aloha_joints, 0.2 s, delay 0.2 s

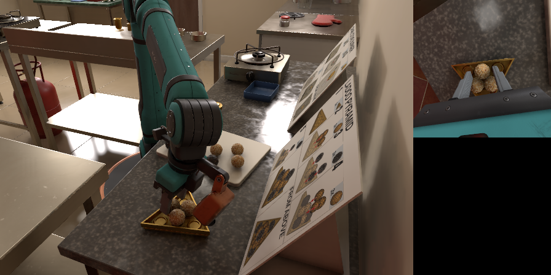R joints -3 3 106 -11 84 -36, 627 -9 43, -20 -21 -96, -67 74 -3, 46. Camera 1147 -57 528, -82 20 -53, 25 97 -2
[-0.061, 0.049, 1.847, -0.199, 1.460, -0.625, 0.42]

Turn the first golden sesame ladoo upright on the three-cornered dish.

[-0.056, 0.048, 1.869, -0.201, 1.436, -0.624, 0.42]
